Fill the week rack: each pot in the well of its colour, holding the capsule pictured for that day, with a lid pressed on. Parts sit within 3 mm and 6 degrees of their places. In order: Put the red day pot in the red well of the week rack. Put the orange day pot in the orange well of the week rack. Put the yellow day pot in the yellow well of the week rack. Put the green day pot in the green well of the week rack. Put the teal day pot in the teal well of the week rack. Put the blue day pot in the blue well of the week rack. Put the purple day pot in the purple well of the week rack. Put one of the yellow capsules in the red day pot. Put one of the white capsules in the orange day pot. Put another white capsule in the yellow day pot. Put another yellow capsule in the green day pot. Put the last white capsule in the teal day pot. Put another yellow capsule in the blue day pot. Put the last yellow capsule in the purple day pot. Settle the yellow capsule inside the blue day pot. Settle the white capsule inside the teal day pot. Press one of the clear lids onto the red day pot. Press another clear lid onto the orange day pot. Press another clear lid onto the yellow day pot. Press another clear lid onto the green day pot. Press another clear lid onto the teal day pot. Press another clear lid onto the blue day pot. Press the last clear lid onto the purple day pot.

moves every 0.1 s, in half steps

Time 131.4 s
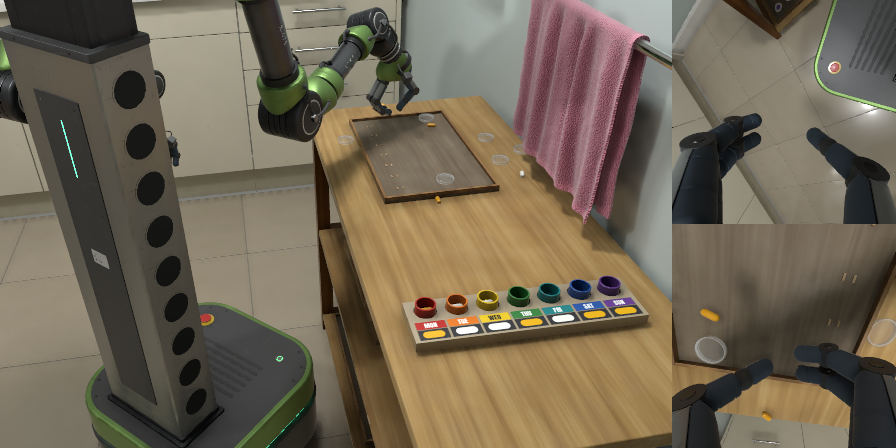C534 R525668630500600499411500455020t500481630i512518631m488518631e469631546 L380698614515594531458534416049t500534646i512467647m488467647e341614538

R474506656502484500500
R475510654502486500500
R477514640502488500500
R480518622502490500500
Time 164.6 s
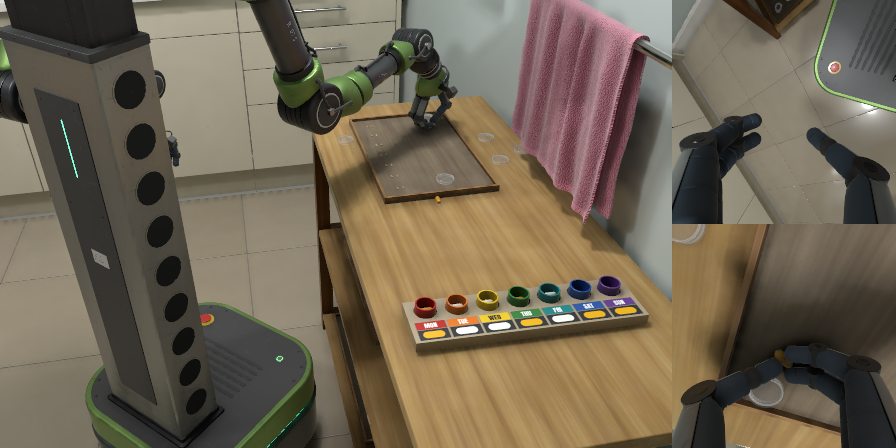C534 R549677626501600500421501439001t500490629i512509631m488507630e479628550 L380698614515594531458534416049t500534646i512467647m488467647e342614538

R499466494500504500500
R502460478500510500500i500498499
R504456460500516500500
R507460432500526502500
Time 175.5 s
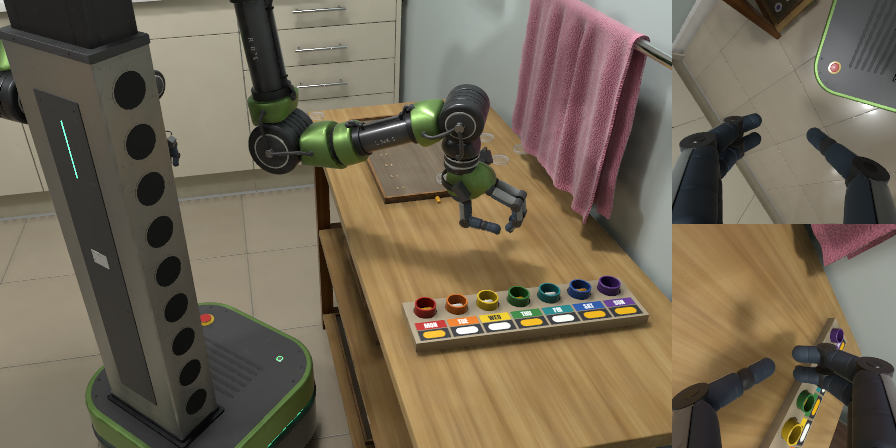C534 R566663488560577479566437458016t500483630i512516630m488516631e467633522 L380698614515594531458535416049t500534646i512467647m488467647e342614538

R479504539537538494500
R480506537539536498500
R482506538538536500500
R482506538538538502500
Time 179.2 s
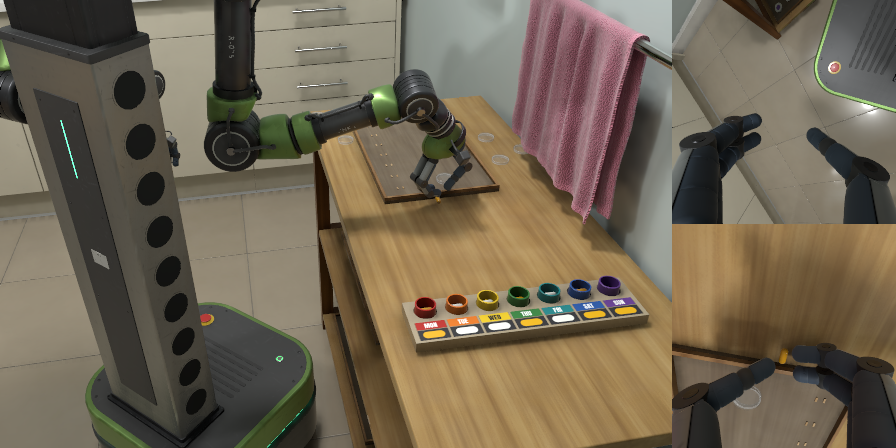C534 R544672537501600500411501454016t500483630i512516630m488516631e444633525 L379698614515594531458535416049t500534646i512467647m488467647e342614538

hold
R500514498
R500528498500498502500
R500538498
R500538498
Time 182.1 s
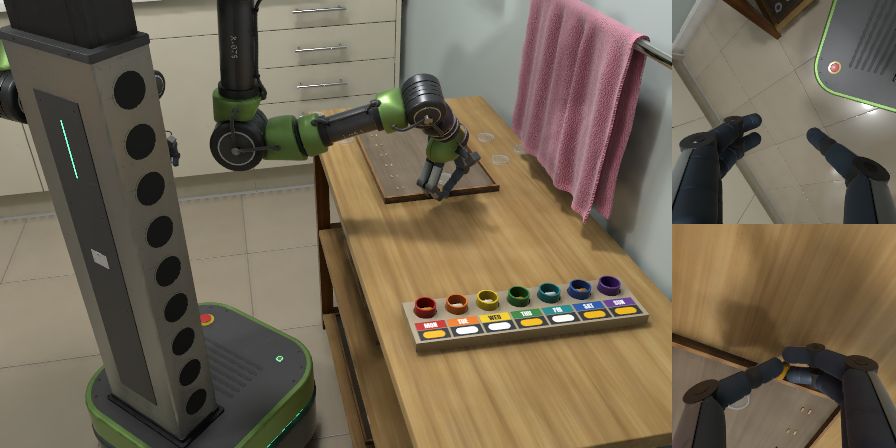C534 R545672534501600500424501435000t500491629i512507630m488509631e447633526 L380698614515594531458535416049t500534646i512467647m488467647e342614538

R511476467500448490500
R514478464498448486500
R514482462497448483500
R515484460497448483500
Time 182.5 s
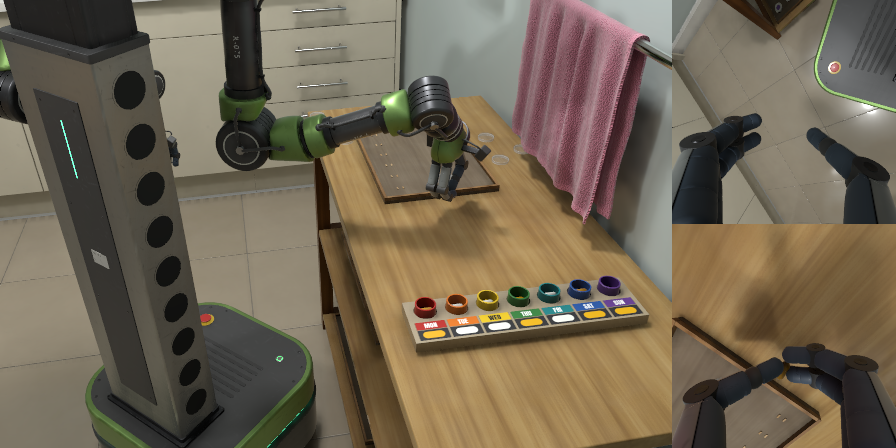C534 R548669529508600500445505417000t500491629i512507630m488509631e450633527 L380698614515594531458535416049t500534646i512467647m488467647e342614538

R515486460495448483500
R515488460493448483500
R512490461489448480500
R512492461487450480500
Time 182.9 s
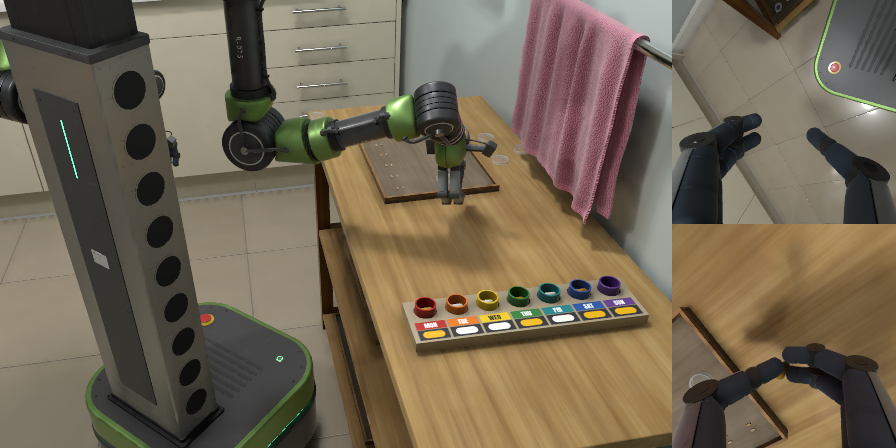C534 R550667523517598500470505405000t500491629i512507630m488509631e454634527 L380698614515594531458535416049t500534646i512467647m488467647e342614538

R512492461485450481500
R514492462485452481500
R514494462483452481500
R512496461481452481500
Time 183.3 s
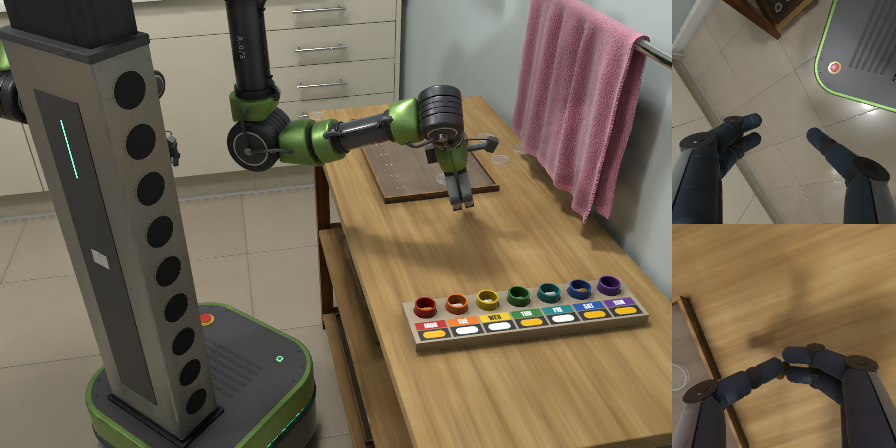C534 R552666517528596498496499400000t500491629i512507630m488509631e456634526 L380698614515594531458535416049t500534646i512467647m488467647e342614538

R512496463479452480500
R512496463477454480500
R512498463475456480500
R512498463473456479500
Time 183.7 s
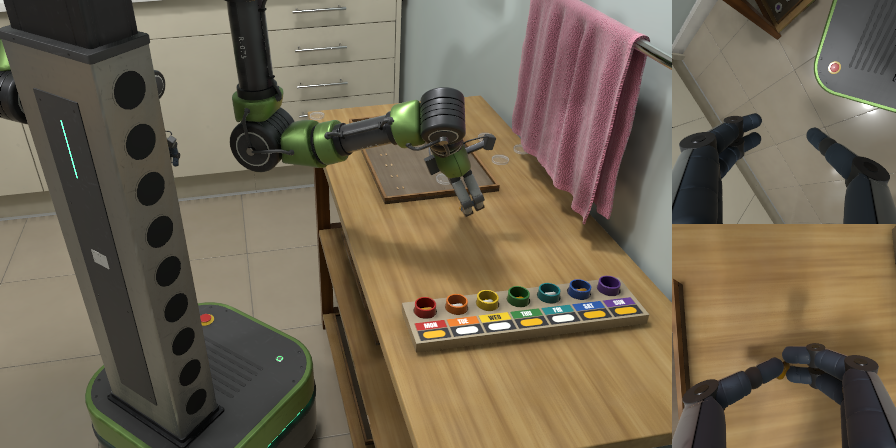C534 R555666512538592495517488402000t500491629i512507630m488509631e458634526 L380698614515594531458535416049t500534646i512467647m488467647e342614538

R512498463471458481500
R512496465469458481500
R512496465466460482500
R512494465466460482500
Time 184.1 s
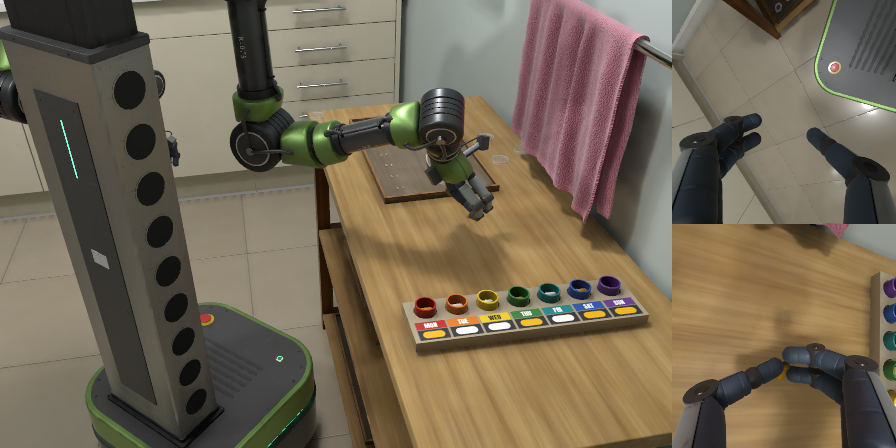C534 R557665506549587491535471411000t500491629i512507630m488509631e458634526 L380698614515594531458535416049t500534646i512467647m488467647e342614538

R512494463466460486500
R512494463463460490500
R512492463461462492500
R511492467463464490500
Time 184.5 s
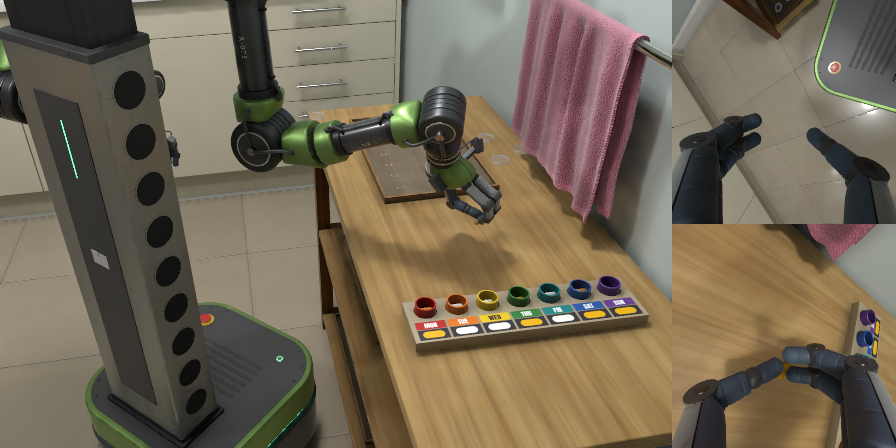C534 R559665500557581486550453428000t500491629i512507630m488509631e459634525 L380698614515594531458535416049t500534646i512467647m488467647e342614538

R508492475473474492500
hold
hold
hold
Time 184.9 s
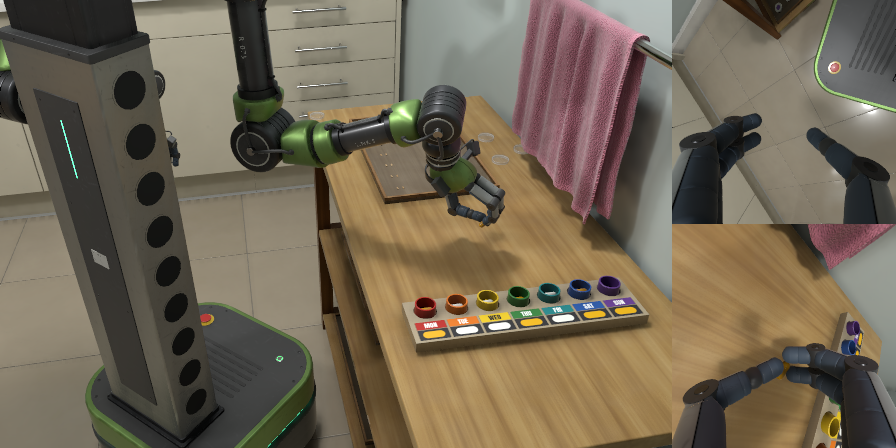C534 R560664497561577484556443440000t500491629i512507630m488509631e458634525 L380698614515594531458535416049t500534646i512467647m488467647e342614538

R498500500498500500500
hold
hold
R504498490489490502500
R509496479479478507500
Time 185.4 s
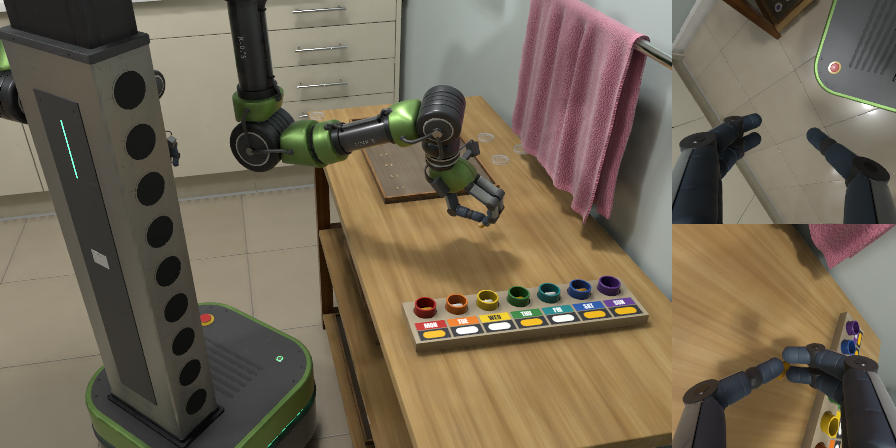C534 R560664497561577483556442441000t500491629i512507630m488509631e458634526 L380698614515594531458535416049t500534646i512467647m488467647e342614538

R513496468468468509500
R516496464464462510500
R516496462462462512500
R516498464462462512500t500501500m500496498
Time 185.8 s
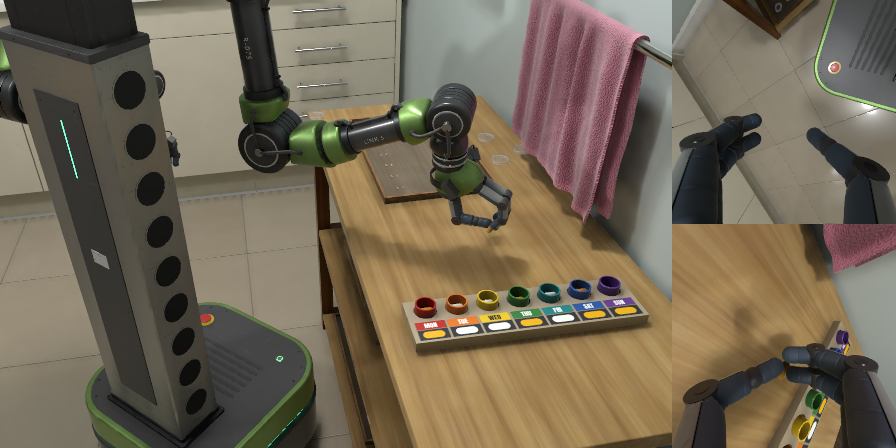C534 R562663492561577481566437459000t500491629i512507630m488509631e462633524 L380698614515594531458535416049t500534646i512467647m488467647e342614538

R514498464461462514500
R514498464463462514500
R516498462463460514500
R518498462463460514500
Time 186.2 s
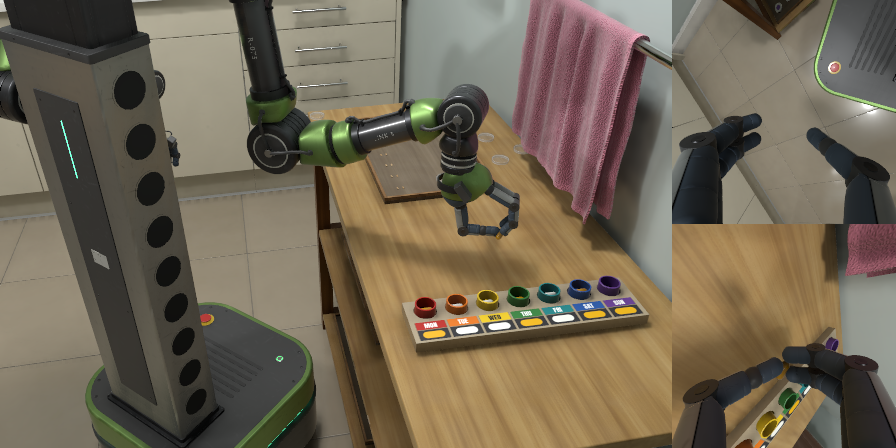C534 R564663486560577478576437486000t500490629i512507630m488508631e467633523 L380698614515594531458535416049t500534646i512467647m488467647e342614538

R518502464467460517500
R518504466468462521500
R518502466473462526500
R518502466475462530500
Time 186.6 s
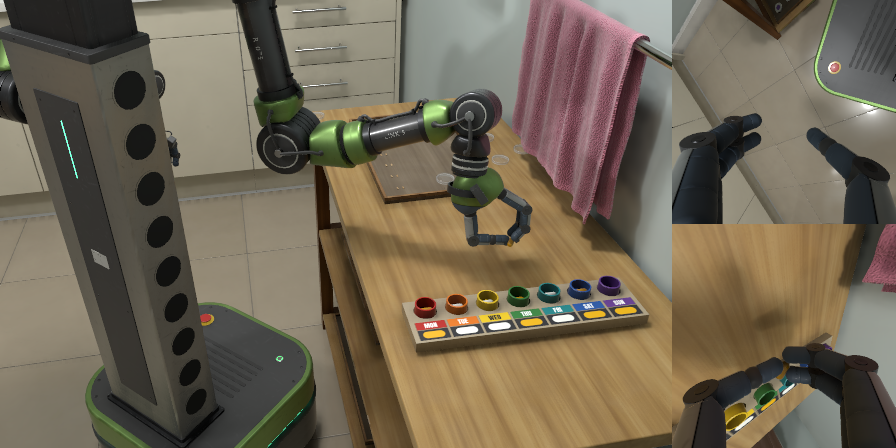C534 R568664480557579477582446517000t500490629i512507630m488508631e471633521 L380698614515594531458535416049t500534646i512467647m488467647e342614538

R520502467479462531500
R520502467478460533500
R519502469481460531500
R519500469483458532500
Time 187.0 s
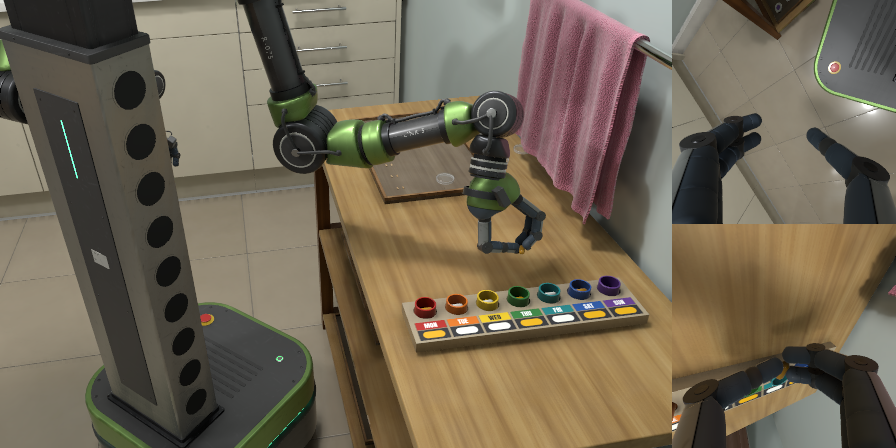C534 R570664476549585479584461537000t500490629i512507630m488508631e479631519 L380698614515594531458535416049t500534646i512467647m488467647e342614538

R521500471485458532500
R521498471487456530500
R523496471489456531500
R523496471491454529500
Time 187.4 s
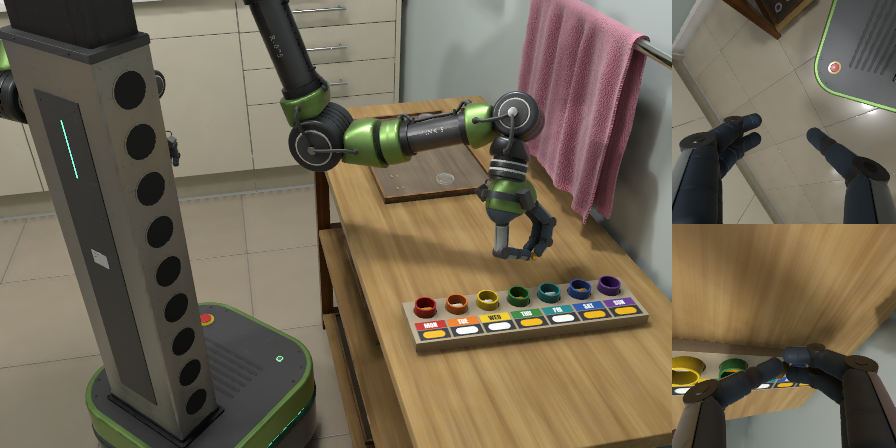C534 R574665471537591483577480560000t500490629i512507630m488508631e486629516 L380698614515594531458535416049t500534646i512467647m488467647e342614538

R525496472491454529500
R527496474492452527500
R528496476492452525500
R528496476492450523500
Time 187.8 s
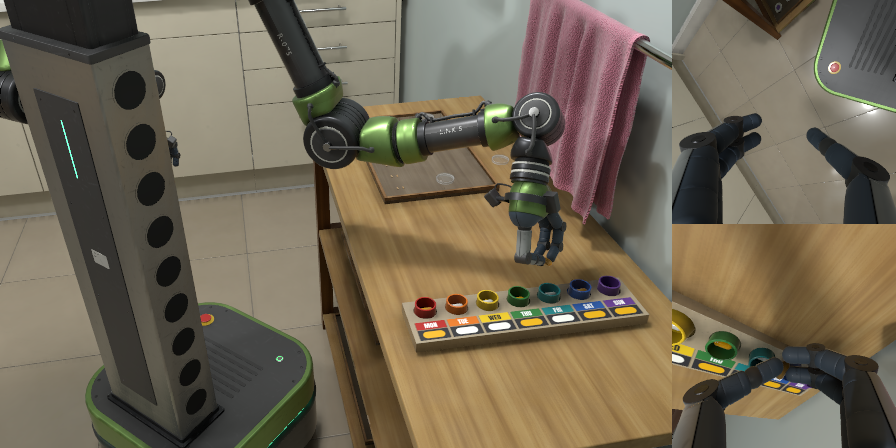C534 R577665467528595486564492576000t500490629i512507630m488508631e493626514 L380698613515594531458535416049t500534646i512467647m488467647e342614538

R530496479494450521500
R530498481494450521500
R531498483497450520500
R533500485497448520500
